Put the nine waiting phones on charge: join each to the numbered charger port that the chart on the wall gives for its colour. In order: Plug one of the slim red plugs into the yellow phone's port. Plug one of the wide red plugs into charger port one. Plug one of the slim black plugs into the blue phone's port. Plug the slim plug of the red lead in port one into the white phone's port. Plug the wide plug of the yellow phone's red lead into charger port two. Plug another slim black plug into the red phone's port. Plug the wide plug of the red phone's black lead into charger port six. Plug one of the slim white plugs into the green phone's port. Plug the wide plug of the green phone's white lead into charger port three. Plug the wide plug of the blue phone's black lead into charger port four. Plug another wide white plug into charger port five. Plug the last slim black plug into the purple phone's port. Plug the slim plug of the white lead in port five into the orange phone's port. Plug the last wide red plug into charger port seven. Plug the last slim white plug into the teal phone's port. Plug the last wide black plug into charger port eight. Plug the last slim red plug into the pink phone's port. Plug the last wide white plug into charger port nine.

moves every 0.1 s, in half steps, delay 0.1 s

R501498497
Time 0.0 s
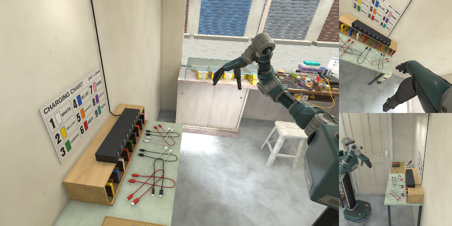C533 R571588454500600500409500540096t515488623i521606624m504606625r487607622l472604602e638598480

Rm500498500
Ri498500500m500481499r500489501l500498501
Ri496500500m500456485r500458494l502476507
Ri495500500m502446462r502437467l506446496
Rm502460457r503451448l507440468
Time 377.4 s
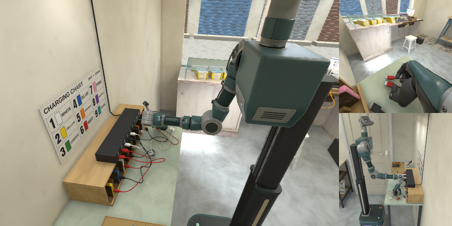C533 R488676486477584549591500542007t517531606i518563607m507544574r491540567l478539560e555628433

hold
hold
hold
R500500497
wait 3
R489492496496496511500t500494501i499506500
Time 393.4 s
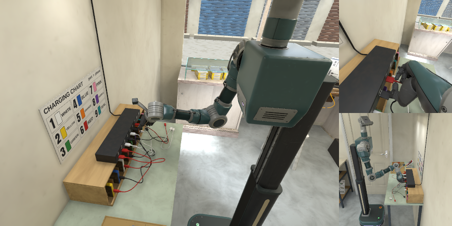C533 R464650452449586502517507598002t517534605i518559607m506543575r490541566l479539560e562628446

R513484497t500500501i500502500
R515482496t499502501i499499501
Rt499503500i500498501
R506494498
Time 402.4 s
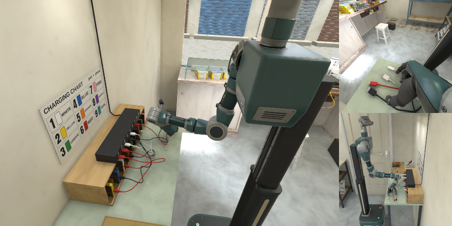C533 R504675478487582555598520492047t515504623i515589624m506543575r490541566l479539560e560629423

R519504498500504500500e504500486
R528502496500506500500
R529500495500506500500
R520490497500508497500i500503500
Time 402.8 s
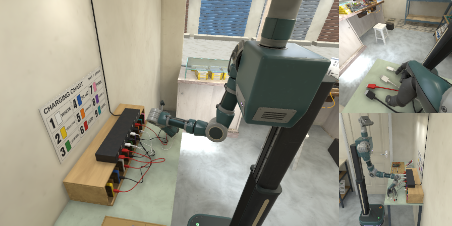C533 R506677478489582556597520489046t515504623i515587624m506543575r490541566l479539560e560629420

R517484502499510493500i500504499e496500514
R541490513496514485500i500501500e507504528
R571502523492514481500e518506519
R562506517494510487500e515504503
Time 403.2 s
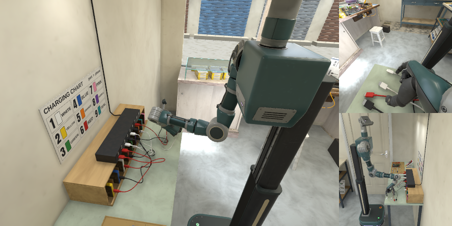C533 R512675478497583555597515482047t515504623i515590624m506543575r490541566l479539560e561629422

R529502505
hold
hold
hold
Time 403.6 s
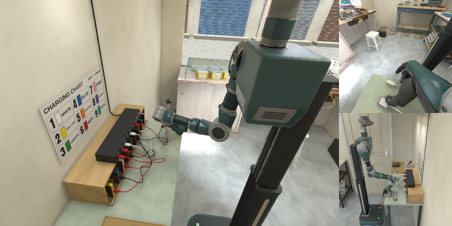C533 R520676481504585553597509478047t515504623i515590624m506543575r490541566l479539560e563629422

hold
R502498499
R500498500
hold
hold
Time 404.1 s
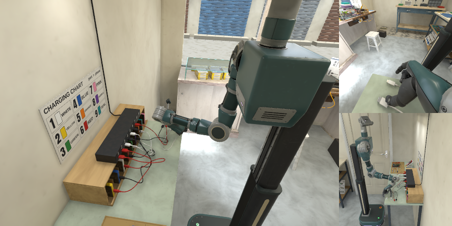C533 R520676481505585553597509478047t515504623i515590624m506543575r490541566l479539560e563629422

hold
hold
Re489496486
hold
hold
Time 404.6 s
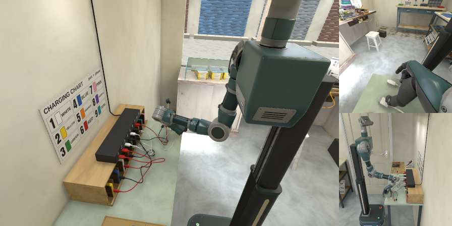C533 R520676481505584553597509477047t515504623i515590624m506543575r490541566l479539560e562629421

R503500498500500500500
hold
R502498499
hold
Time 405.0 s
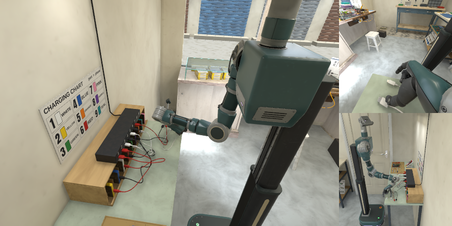C533 R520676481505585553597509477047t515504623i515590624m506543575r490541566l479539560e562629420

R500500497t500501499i500497496
R504508499499504496500t500505493i500491487
R510514503498506491500t501511484i501489484
R509520508497504487500t500510485i501490488e487500526
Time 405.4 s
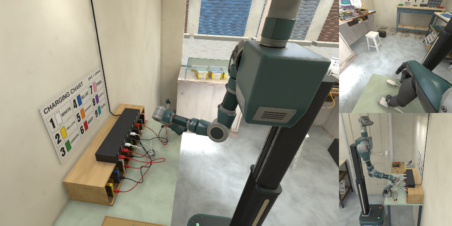C533 R520676481506585553597508477042t516507622i515584619m506543575r490541566l479539560e561629420

R507522509497502487500t500510490i501490495e489500529
R503520508t501510497i501490500e494500525
R501518502t502511499i501495500e498500517
R502516499t501508500i501495500e499500508
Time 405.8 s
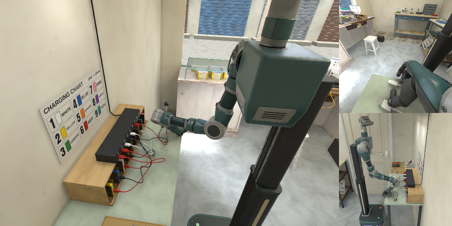C533 R521681483514585551597500474021t516521607i517570608m506543575r490541566l479539560e559629425

R504512499t499500499i501495498m501500499r500500499l500500499e497500500
R504512499t499506497i502488495m501500497r500500497l500500498
Rt500513494i503482491m500500497l500500497
Rt500514494m500500497r500500497l501500497
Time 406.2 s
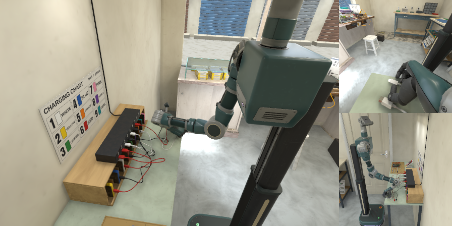C533 R522682483513585552597501474009t519529605i518562606m506543573r490541565l479539559e559629425

Rt499497502i498508505m500500502r500500502l500500502
Rt499496502i498510505l500500502
Rt499495503i498511505
Rr500500503l500500501
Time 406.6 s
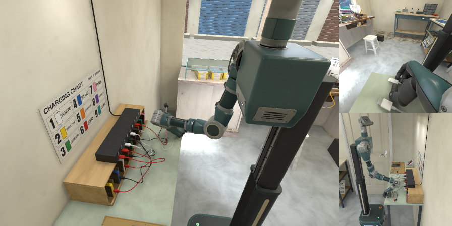C533 R521683483514585551597500474006t518531605i518562607m507543573r490540565l478539558e559629426

Rt499497502
Rt499497502i499504502r500500501
R503502498r500500499
R504498499l501500500
R504496502e507502509
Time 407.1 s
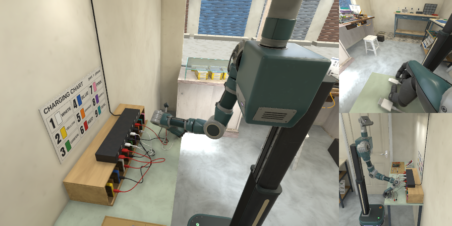C533 R521683483514585551597500474011t518529606i517566608m507543574r490540567l478539559e559629426

R504496502
R504498502t500503499i500497499r500500499
R502502499t501506497i501493497m500500497r500500497l500500498
R502504499t501507497i501492497
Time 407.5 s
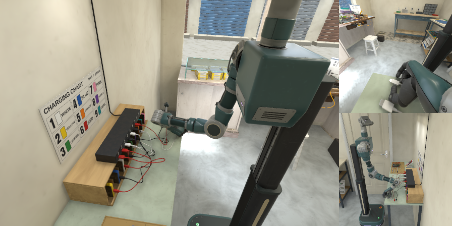C533 R522682484514585551597500474013t517527607i517568609m507543574r490540566l479539559e560629427

Rt500499500i500500501m500500501r500500501l500500501
Ri500503501
hold
Rt500497501
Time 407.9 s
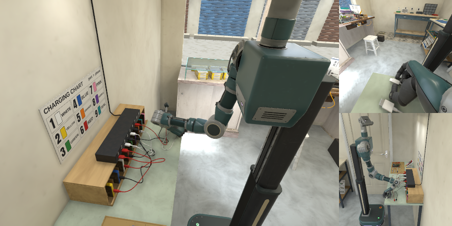C533 R522683484514585551597500474008t518531606i518563607m507543573r490540566l479539559e559629427

hold
Rt500503500i500496500
Rt500504500
R502502499i500495500
Rt499503500i500495500
